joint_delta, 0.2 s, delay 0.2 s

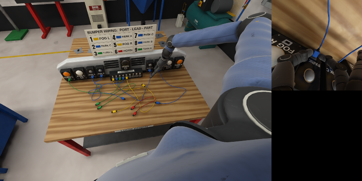R joints 83 68 -114 86 -46 -9 9, 753 -684 936, 25 -7 -96, -12 99 -11, 72, tips 0 -23 173, 15 126 155, -15 17 177. Torso joints 945. Base. Head -30 53. Camera 119 -47 1752, 52 -30 -80, -51 -86 0

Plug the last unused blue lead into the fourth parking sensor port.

R502495500487494515489505t500498503m500503500 B500500500
